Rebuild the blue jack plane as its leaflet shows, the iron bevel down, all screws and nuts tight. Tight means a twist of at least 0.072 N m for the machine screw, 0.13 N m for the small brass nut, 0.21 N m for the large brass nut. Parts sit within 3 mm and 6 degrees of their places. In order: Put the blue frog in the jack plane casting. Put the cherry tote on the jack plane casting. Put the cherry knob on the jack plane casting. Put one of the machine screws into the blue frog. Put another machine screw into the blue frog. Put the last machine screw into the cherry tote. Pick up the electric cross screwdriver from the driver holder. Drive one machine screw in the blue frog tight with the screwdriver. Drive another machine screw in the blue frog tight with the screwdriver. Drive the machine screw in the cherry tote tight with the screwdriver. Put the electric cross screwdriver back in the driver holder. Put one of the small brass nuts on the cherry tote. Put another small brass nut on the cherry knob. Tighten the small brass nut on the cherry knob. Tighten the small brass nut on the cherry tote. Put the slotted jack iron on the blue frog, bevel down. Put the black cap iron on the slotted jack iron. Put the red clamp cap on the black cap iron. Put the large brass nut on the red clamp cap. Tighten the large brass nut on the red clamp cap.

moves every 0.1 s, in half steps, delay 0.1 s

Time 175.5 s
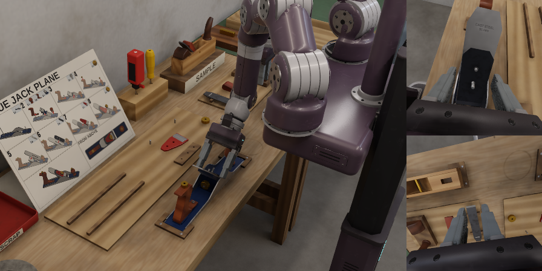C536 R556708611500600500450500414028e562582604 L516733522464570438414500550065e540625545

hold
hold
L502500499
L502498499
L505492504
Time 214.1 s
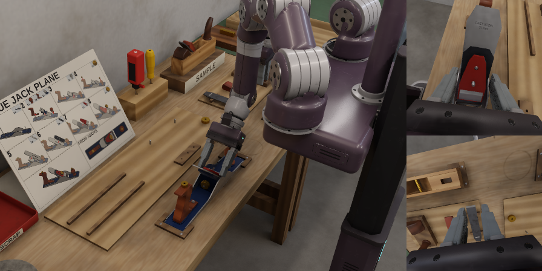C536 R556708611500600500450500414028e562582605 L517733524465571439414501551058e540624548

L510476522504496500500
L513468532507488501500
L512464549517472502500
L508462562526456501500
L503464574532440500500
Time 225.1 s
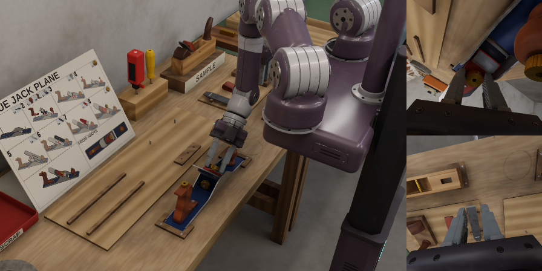C536 R556708611500600500450500414028e561582605 L518733526465571439592537490033e540623556

L499500498538424566500
L501498497538424566500
L502498499538424566500
L502500499538424566500
L501500497538426566500
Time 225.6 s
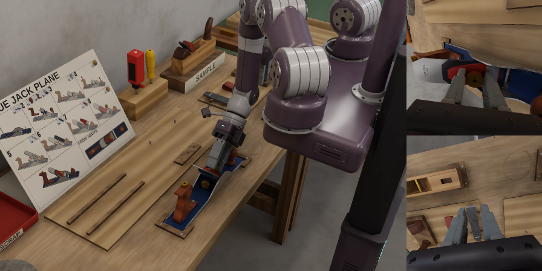C536 R556708611500600500450500414028e561582605 L518733526465571439536570561033e540623555

L501498497537426564500
L501498497537424564500
L501498497538424566500
L501498497538424566500
L501498497538424566500
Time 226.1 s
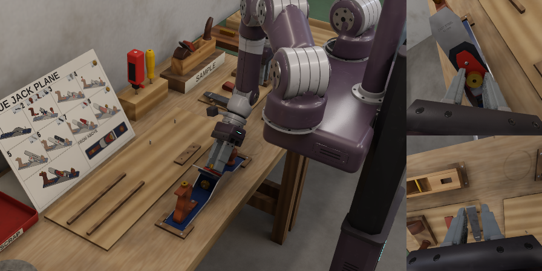C536 R556708611500600500450500414028e561582605 L518733526464571439447538576033e541623553

L499500498538424566500
L501500497537426564500
L501498497537426564500
L501498497538424566500
L501500497538424566500
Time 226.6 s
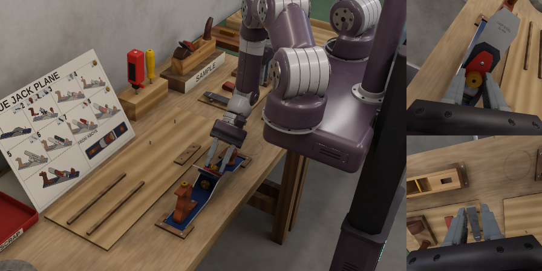C536 R556708611500600500450500414028e561582605 L518733526464571439407470520033e541624551

L501498497539424565500
L501498497539426565500
L501500497537426564500
L502500499537424564500
L501498497538424566500
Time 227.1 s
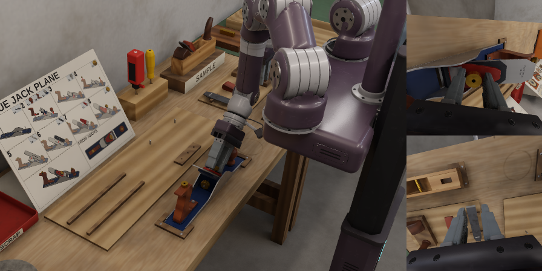C536 R556708611500600500450500414028e561582605 L518733526464571439453430446033e542624549

L501498497538424566500
L501498497539426565500
L501500497539426565500
L501500497538424566500
L501498497529442550500
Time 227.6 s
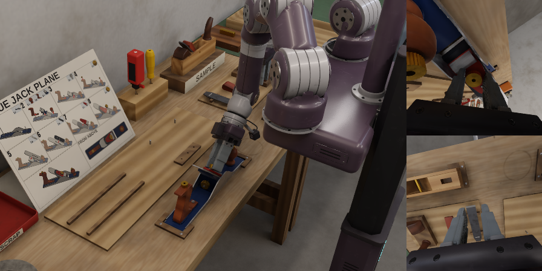C536 R556708611500600500450500414028e561582605 L518733526464571439544455422033e542625546

L501498497514472524500
hold
hold
L501500497500502500490
hold
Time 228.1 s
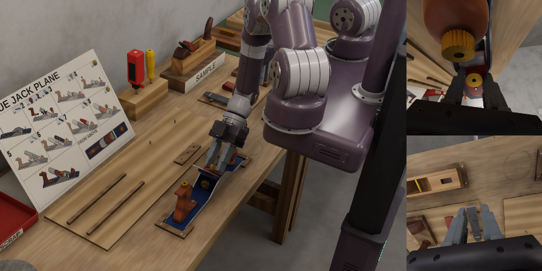C536 R556708611500600500450500414028e561582605 L518733526465571439571478434033e543625545

L501498497
hold
L501498497499506494500
L501498497484532472500
L501498497470560448500
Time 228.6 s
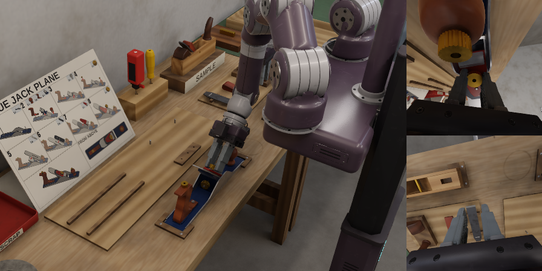C536 R556708611500600500450500414028e561582605 L518733526465571439567473430026e543625545

L501498497464572437500
L501498497463574436500
L501498497463576436500
L501498497462576434500
L501498497461576435500
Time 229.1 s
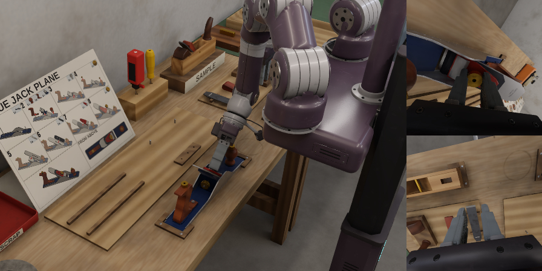C536 R556708611500600500450500414028e561582605 L518733526464571439494433426026e542624548

L501498497462574437500
L501498497463574436500
L501498497462576434500
L501498497462576434500
L501496497463576436500
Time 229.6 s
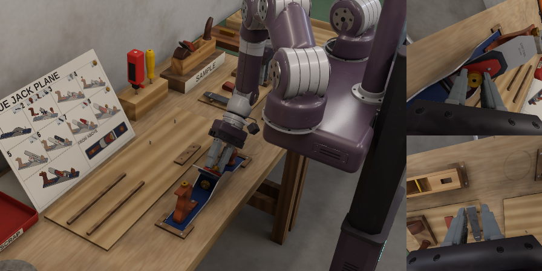C536 R556708611500600500450500414028e561582605 L518733526465571439414450492026e541624550

L500496496463576436500
L500496496462576437500
L500496496462576437500
L500496496462576437500
L500496496462576437500
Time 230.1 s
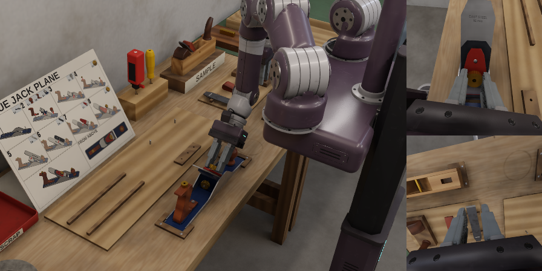C536 R556708611500600500450500414028e561582605 L518733526465571439423515562026e541623552

L500496496462576437500
L499496498463576436500
L499496498462576434500
L499496498463576436500
L499498498463576436500
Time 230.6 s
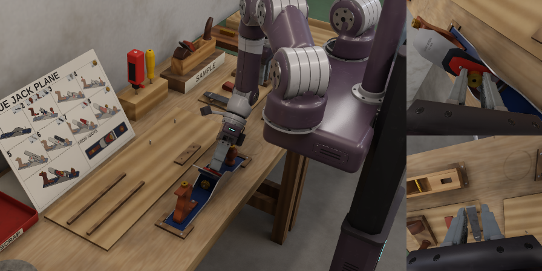C536 R556708611500600500450500414028e561582605 L518733526465571439504566575026e540623554

L499498498463576436500
L499498498463576436500
L499498498463576436500
L499498498462576434500
L501498497462576434500
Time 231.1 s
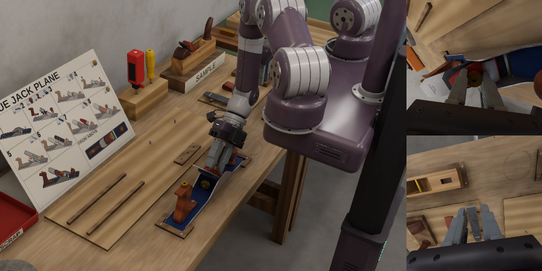C536 R556708611500600500450500414028e561582605 L518733526465571439581556518026e540623556

L501498497465572439500
L501498497479544463500
L501498497493516488500
hold
hold
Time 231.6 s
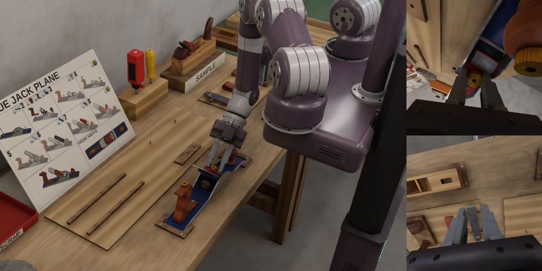C536 R556708611500600500450500414028e561582605 L518733526465571439593523472026e540623557

L501498497500500500515
L501498497500500500507
hold
hold
L499498498503494505500
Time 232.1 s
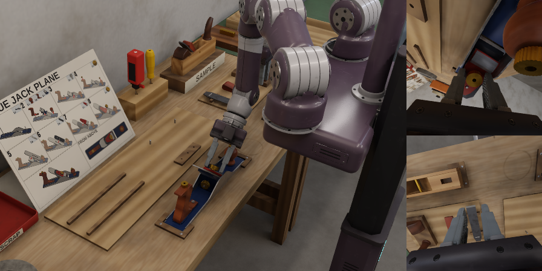C536 R556708611500600500450500414028e561582605 L518733526465571439593522472033e540623557

L499498498516468528500
L501500497530440552500
L501500497537428564500
L501498497538426566500
L501498497538424566500
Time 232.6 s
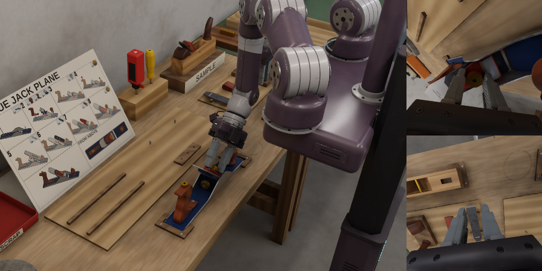C536 R556708611500600500450500414028e561582605 L518733526464571439579558521033e540623556

L501500497538424566500
L501500497538424566500
L501498497538424566500
L501498497538424566500
L501498497538426566500
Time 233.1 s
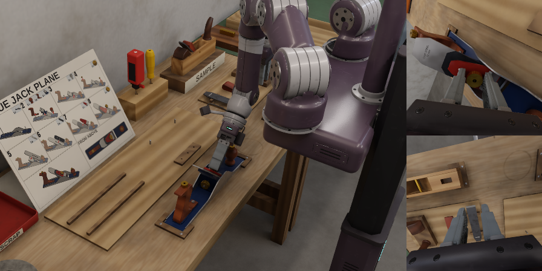C536 R556708611500600500450500414028e561582605 L518733526465571439499565576033e540623554

L501498497538426566500
L501498497537424564500
L501498497537424564500
L501500497538426566500
L501500497538426566500
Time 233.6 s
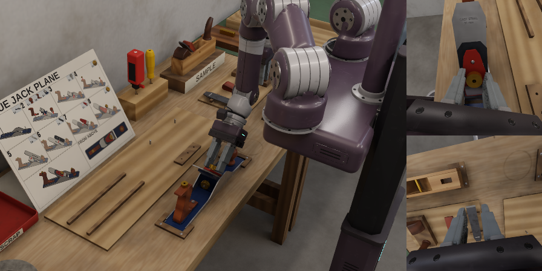C536 R556708611500600500450500414028e561582605 L518733526464571439421512560033e541623552

L501498497538424566500e500500500
L502498499539424565500
L501500497539424565500
L501500497537424564500
L501498497537424564500
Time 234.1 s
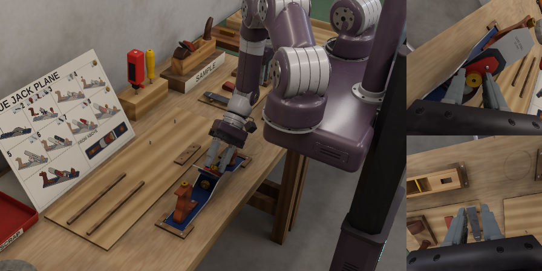C536 R556709611500600500450500414028e561582605 L518733526464571439416447488034e541623551

L501498497538426566500
L499498498538426566500
L499500498539424565500
L501500497539424565500
L501500497537424564500
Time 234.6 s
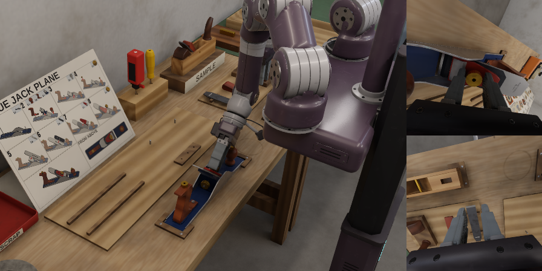C536 R556708611500600500450500414028e561582605 L518733526464571439490432427033e542624549

L501498497537426564500
L501498497538426566500
L501498497536430563500
L501498497522456538500
L501500497508484514500
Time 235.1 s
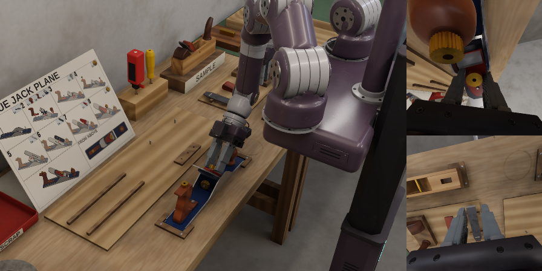C536 R556708611500600500450500414028e561582605 L518733526464570439569476432033e542625546

hold
hold
L501498497501502497490
hold
L502500499500500500500
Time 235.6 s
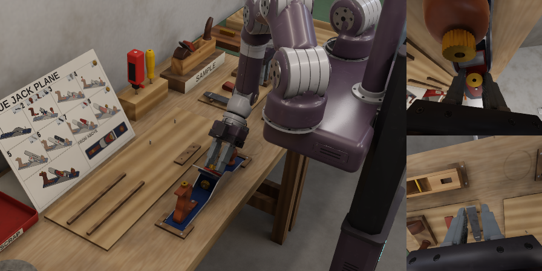C536 R556708611500600500450500414028e561582605 L518733526465571439571478433026e542625546

hold
hold
hold
L502500499498506497500
L502500499484532472500
L502500499472560447500
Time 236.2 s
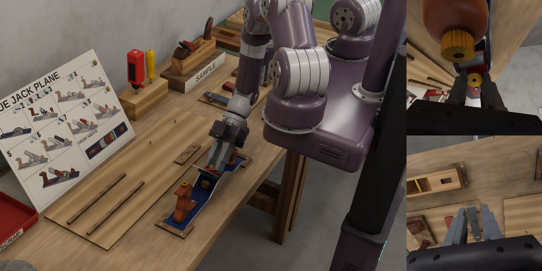C536 R556708611500600500450500414028e561582605 L518733526464570439570477433026e543625546

L502500499465572435500
L502500499462576434500
L502500499462576434500
L502500499462576434500
L501498497462574434500
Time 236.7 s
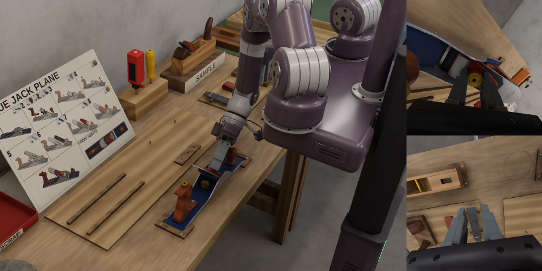C536 R556708611500600500450500414028e561582605 L518733526464571439494433426026e542624548

L502498496463574436500
L502498496463576436500
L502498496462576434500
L501498497461576435500
L501498497461576435500
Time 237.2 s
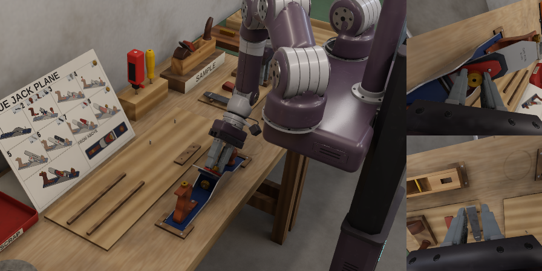C536 R556708611500600500450500414028e561582605 L518733526465571439418445484026e541624551

L501496497463576436500
L501496497463576436500
L501496497461576435500
L501496497461576435500
L501496497463576436500
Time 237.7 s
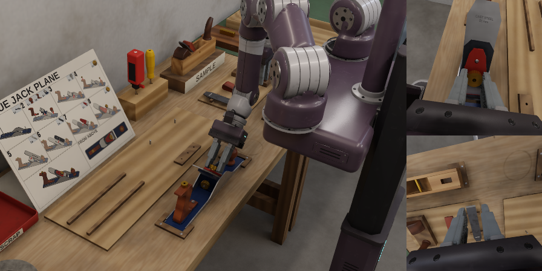C536 R556708611500600500450500414028e561582605 L518733526465571439419509557026e541623553

L501496497463576436500
L499496498462576437500
L499498498462576437500
L499498498462576434500
L499498498462576434500
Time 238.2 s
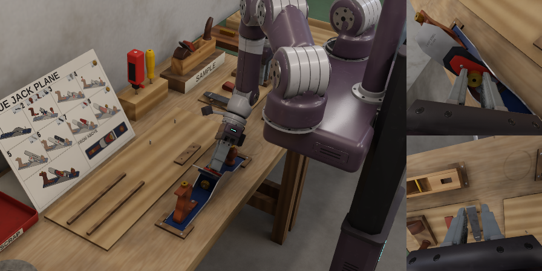C536 R556708611500600500450500414028e561582605 L518733526465571439495564577027e541623555

L499498498463576436500
L500498500463576436500
L500498500463576436500
L502498499462576434500
L501498497462576434500
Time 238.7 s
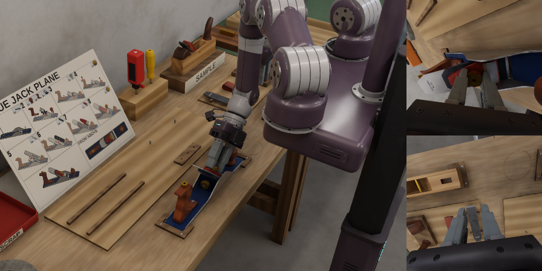C536 R556708611500600500450500414028e561582605 L518733526464571439576560525027e540623556

L501498497465570439500
L501498497478544462500
hold
L501498497499502498500
hold
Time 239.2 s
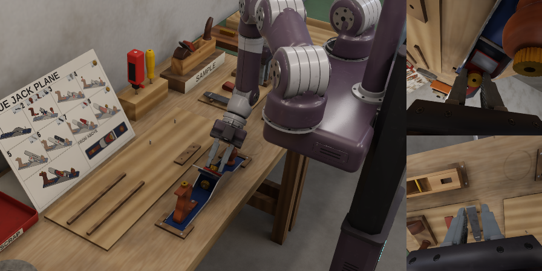C536 R556708611500600500450500414028e561582605 L518733526464571439593522472026e540623557

L502498499500500500507
hold
hold
hold
L500500496503494505500
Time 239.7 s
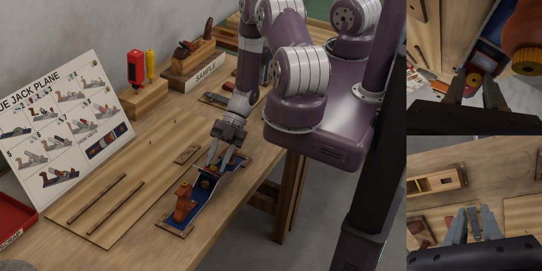C536 R556708611500600500450500414028e561582605 L518733526464571439593522471033e540623557

L500500496516468528500
L501498497530440552500
L502498499537428564500
L501498497538426566500
L499498498539424565500
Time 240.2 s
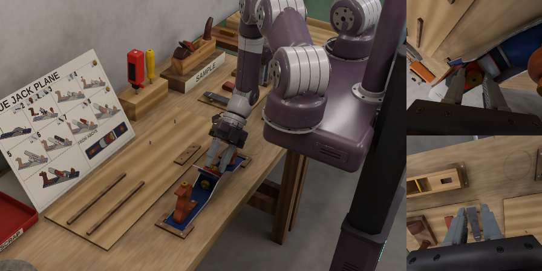C536 R556708611500600500450500414028e561582605 L518733526464570439584553513033e540623556

L499500498539424565500
L501500497538424566500
L502498496536424567500
L501498497538424566500
L502498499538426566500
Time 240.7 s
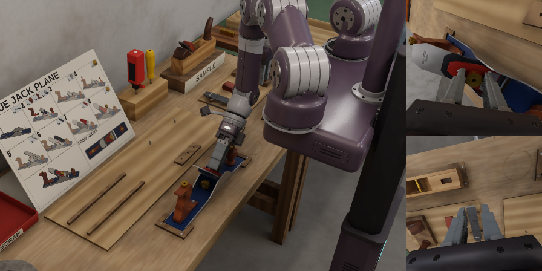C536 R556708611500600500450500414028e561582605 L518733526464571439509568573033e541623555

L501500497537426564500
L501500497537424564500
L501498497538424566500
L501498497538424566500
L501498497538424566500
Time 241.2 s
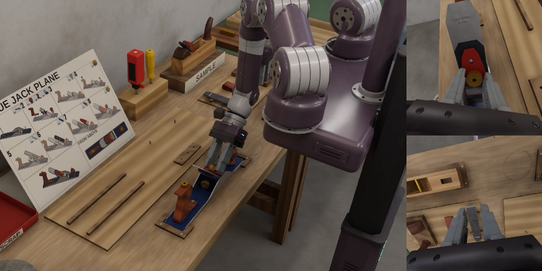C536 R556708611500600500450500414028e561582605 L518733526464571439426519565033e541624553

L501498497538426566500
L501500497538426566500
L501500497538424563500
L501498497538424563500
L499498498538424566500
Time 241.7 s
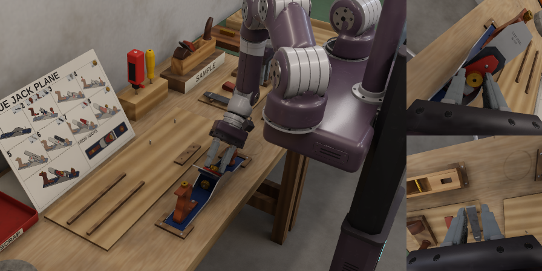C536 R556708611500600500450500414028e561582605 L518733526464571439412453496033e541624551

L501498497538424566500
L502500499538426566500
L502500499538426566500
L501498497538424566500
L500498496539424565500
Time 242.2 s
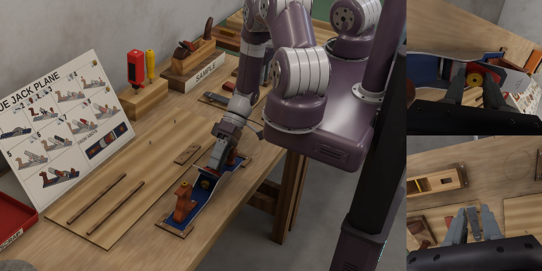C536 R556708611500600500450500414028e561582605 L518733527464570439480430431033e542625548

L499500498539426565500e499498494
L501500497537426564500
L501498497535430561500
L501498497522456538500
L501498497508484514500
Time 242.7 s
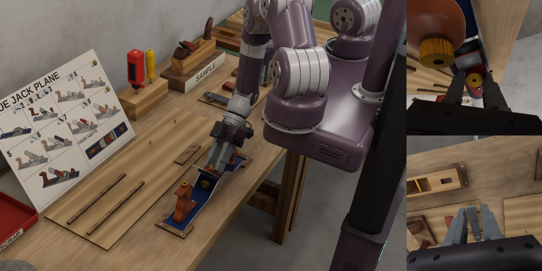C536 R556708611500600500450500414028e561582605 L518733526464570439565471430033e542625546

hold
hold
L501500497502502499490
hold
L501500497500500500500
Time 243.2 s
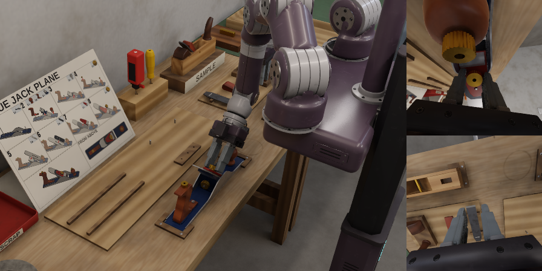C536 R556708611500600500450500414028e561582605 L518733526464571439571478433026e542625546

hold
L501500497497506495500
L501500497484532472500
L501500497470560448500
L501500497463572436500
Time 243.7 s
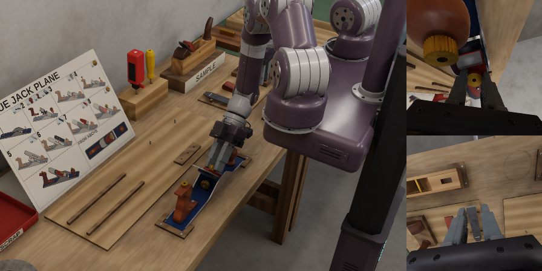C536 R556708611500600500450500414028e561582605 L518733526464571439555463425026e542625546

L501498497462576434500
L501498497462576434500
L501498497463576436500
L501498497463574436500
L501498497462574434500
